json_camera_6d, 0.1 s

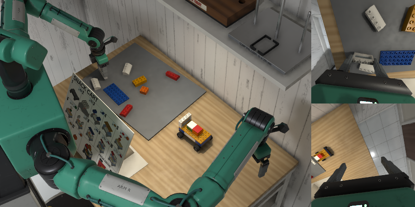R 316 186 1445, 6 63 77, 42 69 -59, 110. L -256 -163 2107, 6 63 78, 46 68 -58, 63. Base. Camera 1580, -6 -63 -78
{"right": {"position": [0.316, 0.186, 1.445], "rotation": [0.903, -0.366, 0.224, 0.424, 0.686, -0.592], "gripper": 0.110}, "left": {"position": [-0.256, -0.163, 2.107], "rotation": [0.888, -0.388, 0.246, 0.456, 0.677, -0.578], "gripper": 0.063}, "base": [0.000, 0.000, 0.000]}

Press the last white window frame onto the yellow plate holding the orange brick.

{"right": {"position": [0.316, 0.186, 1.445], "rotation": [0.903, -0.367, 0.223, 0.425, 0.687, -0.590], "gripper": 0.110}, "left": {"position": [-0.223, -0.152, 2.073], "rotation": [0.929, -0.317, 0.191, 0.365, 0.710, -0.602], "gripper": 0.053}, "base": [0.000, 0.000, 0.000]}
